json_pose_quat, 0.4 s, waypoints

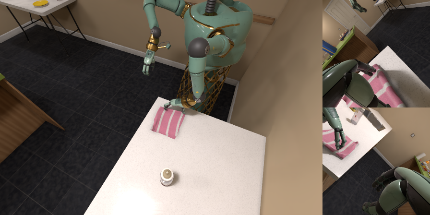R 383 30 133, 0 0 -100, 77 64 0, 36, tips 13 15 104, 18 64 105, 3 64 105. L 317 268 32, 2 -1 -100, -79 61 -3, 81, tips 13 10 103, 18 -90 104, 3 -90 105. Camera 539 676 714, -19 -54 -82, -94 33 0
{"right": {"position": [0.383, 0.030, 0.133], "rotation": [0.001, -0.422, -0.907, -0.001], "gripper": 0.036, "thumb": [0.013, 0.015, 0.104], "index": [0.018, 0.064, 0.105], "middle": [0.003, 0.064, 0.105]}, "left": {"position": [0.317, 0.268, 0.032], "rotation": [0.006, -0.443, 0.897, -0.011], "gripper": 0.081, "thumb": [0.013, 0.010, 0.103], "index": [0.018, -0.090, 0.104], "middle": [0.003, -0.090, 0.105]}}

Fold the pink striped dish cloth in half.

{"right": {"rotation": [0.001, -0.422, -0.907, -0.002], "gripper": 0.037, "thumb": [0.012, 0.014, 0.105]}, "left": {"position": [0.340, 0.266, 0.019], "rotation": [0.002, -0.458, 0.889, -0.005], "gripper": 0.080, "thumb": [0.013, 0.011, 0.103]}}
